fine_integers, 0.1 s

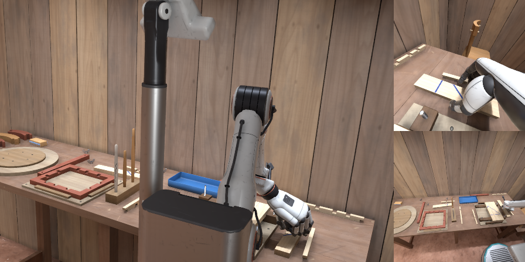R 639 -63 41, 40 -2 -92, -6 -100 0, 40, tips 21 24 177, 21 109 178, 9 62 105, -14 57 94, -31 56 85. Base. Camera -799 -269 790, 88 38 -27, 41 -91 6
63897,-6288,4137,30618,-856,6392,3973,2127,2428,17685,2121,10872,17817,923,6190,10542,-1390,5717,9358,-3060,5586,8489,0,0,0

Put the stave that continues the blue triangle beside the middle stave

63850,-6371,2646,30611,-861,6408,3943,2130,2495,17683,2122,10871,17815,919,6177,10510,-1385,5718,9344,-3033,5588,8491,1,-2,1
